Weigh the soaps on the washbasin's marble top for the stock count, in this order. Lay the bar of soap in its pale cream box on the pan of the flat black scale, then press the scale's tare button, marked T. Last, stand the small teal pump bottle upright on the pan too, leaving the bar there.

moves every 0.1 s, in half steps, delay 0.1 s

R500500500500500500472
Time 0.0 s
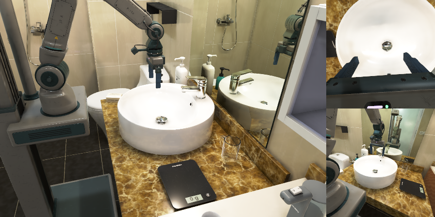C530 R490614509499600500471500596110e420505493

R492504512
R477512529
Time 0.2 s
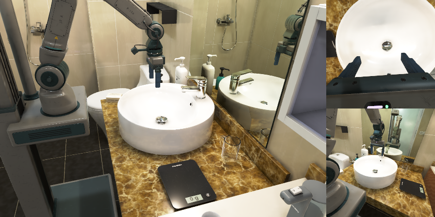C530 R490615510499600500472500596082e419505493

R460522550500502500500
R447530566500506502500
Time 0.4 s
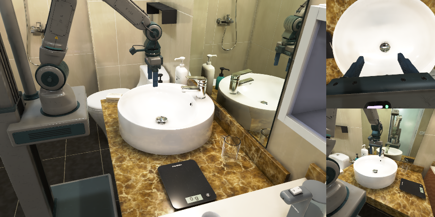C530 R485617515499600500472500596082e418505495

R439534578499510504500
R436534583499512504500
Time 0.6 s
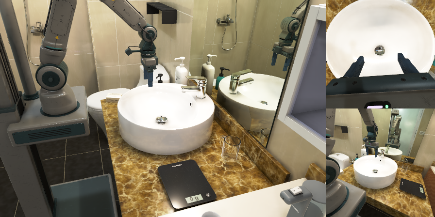C530 R479621523498600499476500597082e418505497

R436536583501512504500
R434536583501512504500
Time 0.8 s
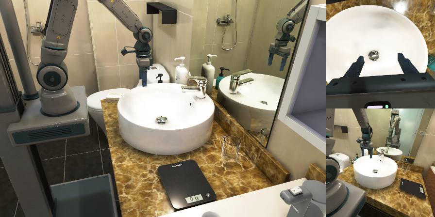C530 R472624532497600499480500598082e418505501

R434536583499512506500
R434536583499512506500
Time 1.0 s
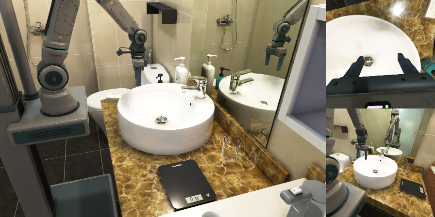C530 R465628541495600499485500599082e418506505

R434536583501512506500
R434536583501512504500
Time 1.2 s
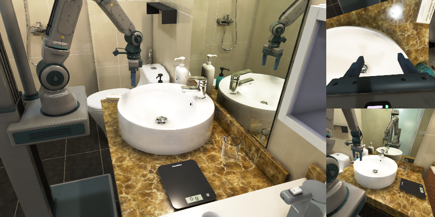C530 R457632550492600499489500599082e419508510

R434536583501512504500
R436536585501510504500
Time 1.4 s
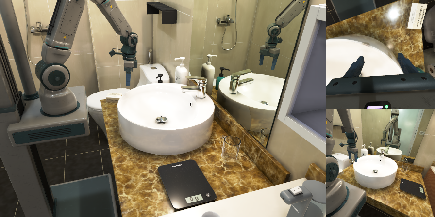C530 R450636559491600499494500600082e420510516

R436536583501510506500
R435538581501512506500
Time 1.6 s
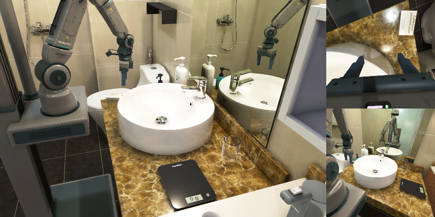C530 R443640568489599499498501600082e421513522

R435542581501512504500
R437546580503510504500
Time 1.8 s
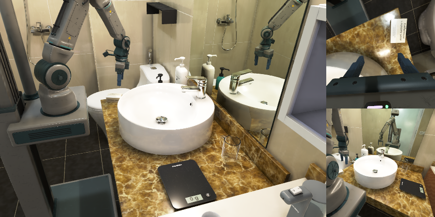C530 R436645577488599499502501600082e420516529

R444550573503508504500
R452550561
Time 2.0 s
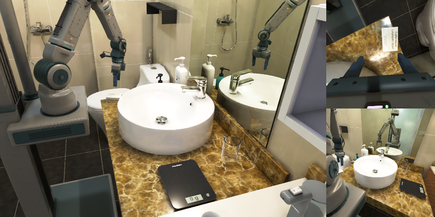C530 R430650585486599500506500600082e420520536

R465548545
R478544526
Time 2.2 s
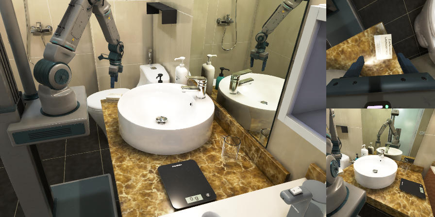C530 R425656590486599500506500600082e420524542

R490532512
hold
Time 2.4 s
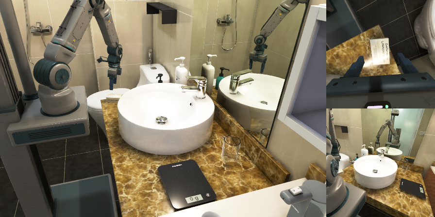C530 R424660592486599501506500600082e420527545

hold
hold
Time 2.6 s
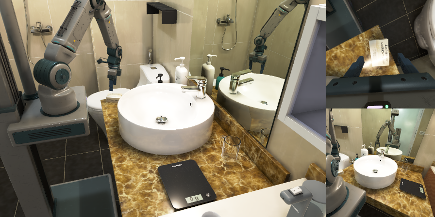C530 R424660592486599501506500600082e420527546

R502504498
R502528498
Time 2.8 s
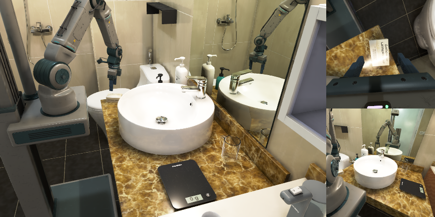C530 R424660592486599501506500600082e421527546

R502554498
R504572497
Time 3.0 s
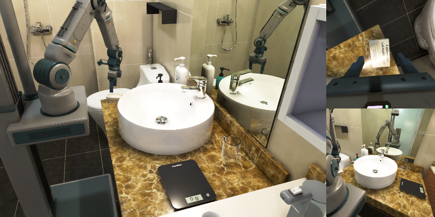C530 R424666591486599501506500600082e422531549

R503574495
R503564495
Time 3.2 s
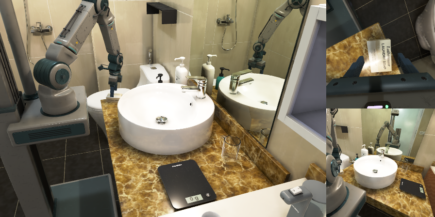C530 R425674591486599501506500600082e425536553

R502546498
R502524498
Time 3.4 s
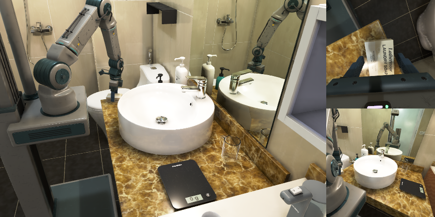C530 R425679591486599501506500600082e426540555

hold
hold
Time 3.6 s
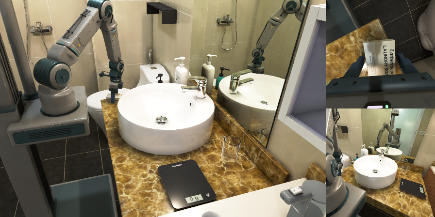C530 R425680591486599501506500600082e427541555

R500498500500502500460
R500500500500502500460
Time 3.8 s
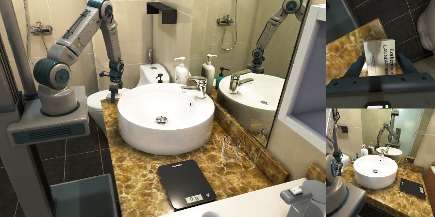C530 R425680591486599501507500600079e426541555

R500500500500500500460
R500500498500500500490
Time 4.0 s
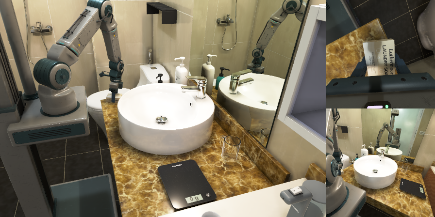C530 R425680591486599501507500600059e427541555

R500498498500500500490
R500482498500500500490
R500464500
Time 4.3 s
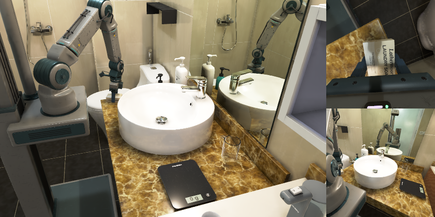C530 R425680591486599501507500600059e426540555

R498444500
R500430500
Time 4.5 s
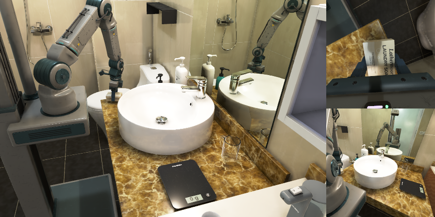C530 R425675591486599501507500600059e425536552

R500422500
R500424498
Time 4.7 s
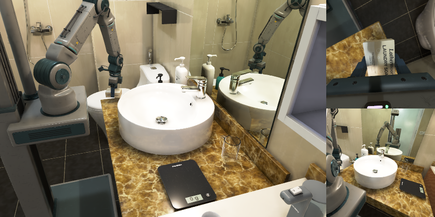C530 R425667591486599501507500600059e422530548

R500434498
R500446500
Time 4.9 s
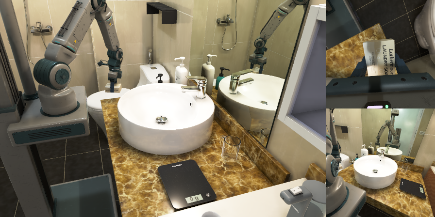C530 R425659591486599501507500600059e420525544

R500470500
R500490500
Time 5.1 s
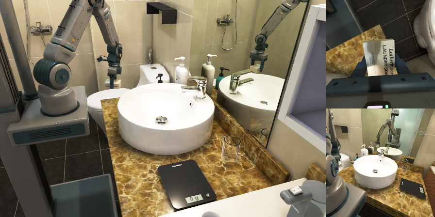C530 R425654591486599501507500600059e419523542

hold
hold
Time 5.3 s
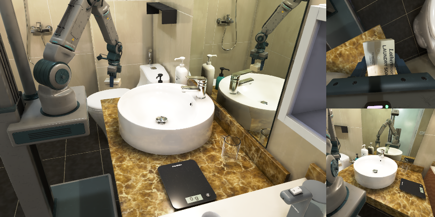C530 R425654591486599501507500600059e419523542

R503476495
R508452486
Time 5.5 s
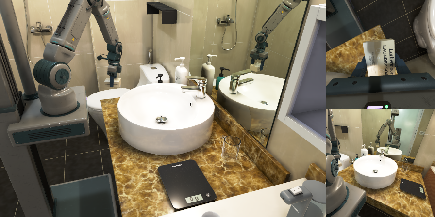C530 R425654590486599501507500600059e418522541

R520438462500498500500
R534440439
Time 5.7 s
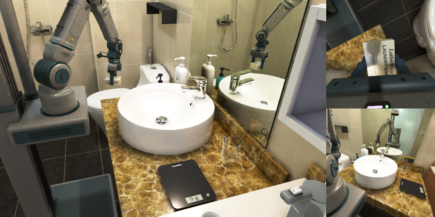C530 R426648588486599501507500600059e417518535

R547454421498496500500
R553468409498496500500
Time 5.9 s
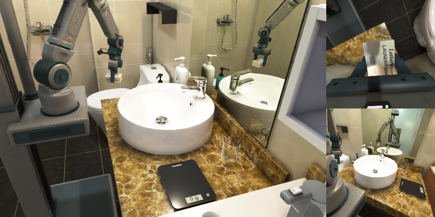C530 R430641581486599501506499600059e417514528

R554480405500494500500
R556488403500494500500
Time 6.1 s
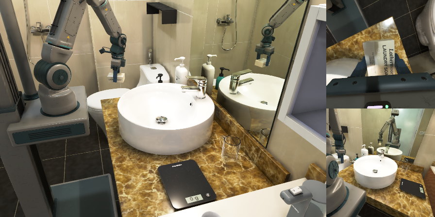C530 R436639571486599501504500600059e417511521

R556494403498494500500
R556498405498494500500
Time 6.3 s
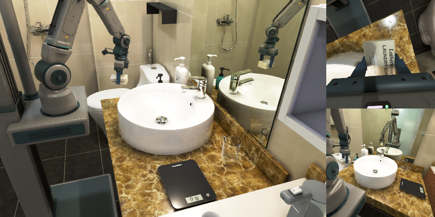C530 R442638560486599501501500600059e419509516

R558498404500494500500
R556498403500494500500
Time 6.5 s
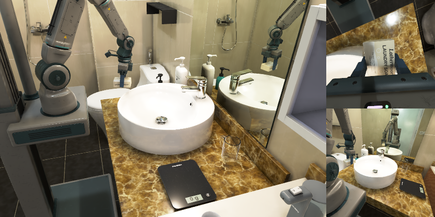C530 R448638550486599500499500600059e420509511

R556498403498492498500
R556498403498492498500
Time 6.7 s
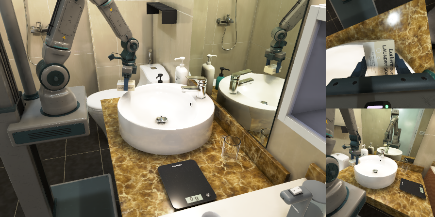C530 R455637540486599500496499600059e422508507

R556498403500494500500e521500458
R556498403500494500500e523504457
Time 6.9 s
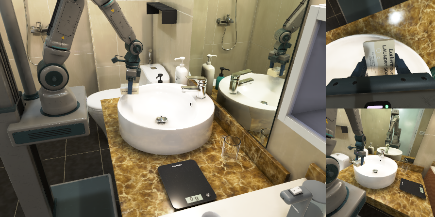C530 R461637529486599499493500600059e424508502

R556498403498494500500
R556496405498494500500
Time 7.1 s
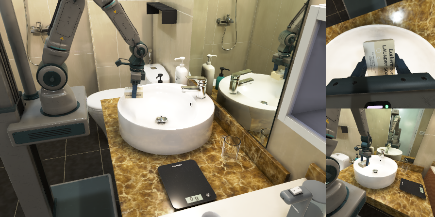C530 R467637519486599499491499600059e427509498

R556496403498494500500
R556498403500492498500
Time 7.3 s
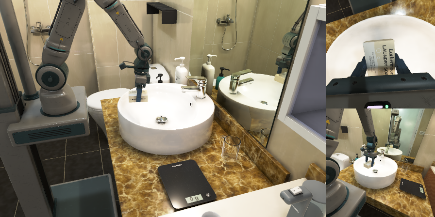C530 R473637509485599499489500599059e429510494

R556498403500492498500
R556498403498494500500
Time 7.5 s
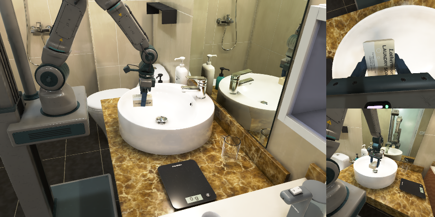C530 R479637498486599499486499599059e432511490

R556498405498494500500
R554498405500494500500
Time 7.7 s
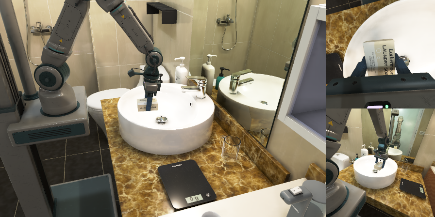C530 R485637488486599498483500599059e436513486

R554496403500494498500
R556498403500494498500
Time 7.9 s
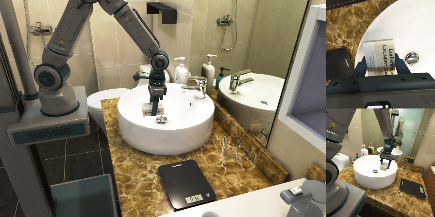C530 R491637477486599498481499598059e439515482

R556502405498494500500
R556506405498494500500
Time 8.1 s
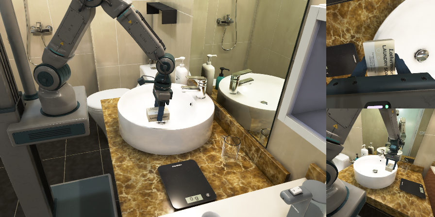C530 R497637467486599498479499598059e443519477

R554514405500492500500
R553526407500492498500
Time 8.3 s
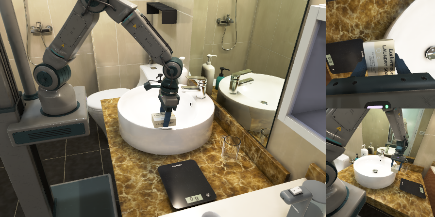C530 R503638456486599497476500597059e448523472

R550544414500494498500
R545558423498496500500
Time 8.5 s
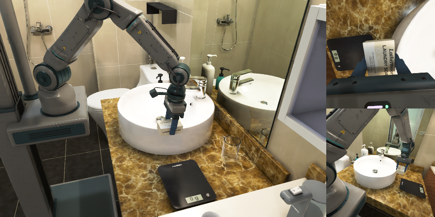C530 R509641446486599497474500596059e453529467

R536576439
R528590454500498498500
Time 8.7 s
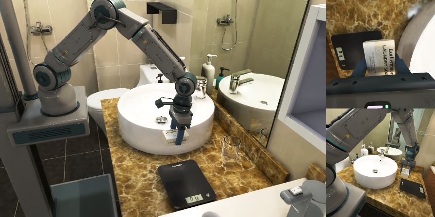C530 R514649438486599496472500596059e458537463

R517592473
R510586486
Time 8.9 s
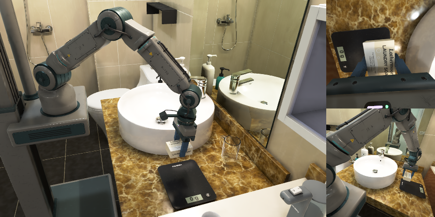C530 R516659434486599496472499596059e463545459

R504570497
R500552502
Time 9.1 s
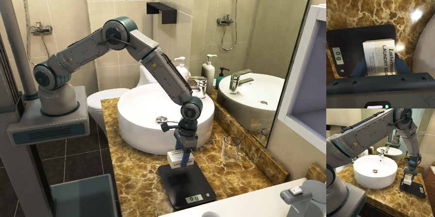C530 R517668433486599496472500596059e465550458

R500536502
R500524502
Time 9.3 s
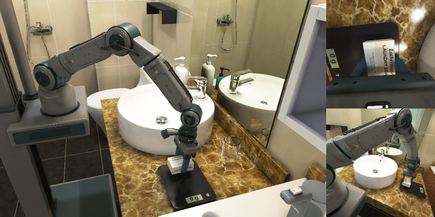C530 R517673433486599496472500596059e467553458

R500516500
R500512500
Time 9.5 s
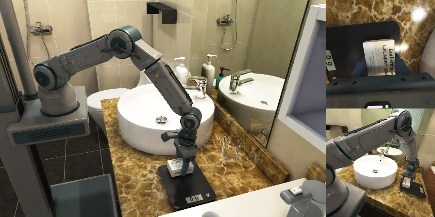C530 R517675433487599496472500596059e467554458

R500506500
hold
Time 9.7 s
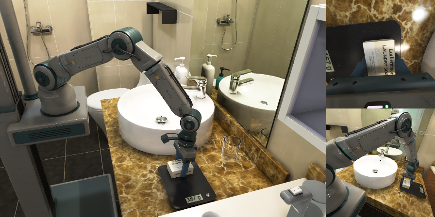C530 R517676433487599497472499596059e468555457

hold
R500500500500500500500
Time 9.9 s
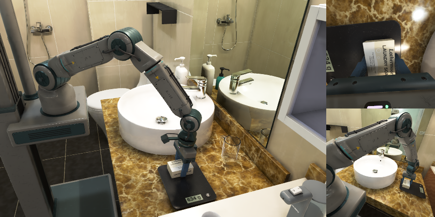C530 R517676433487599497472499596059e468555457

hold
hold
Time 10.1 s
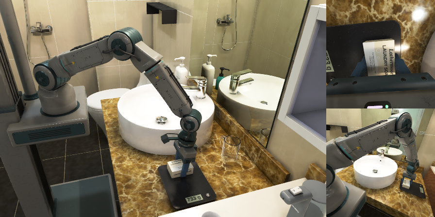C530 R517676433486599497472499596059e467555457

hold
R500498500
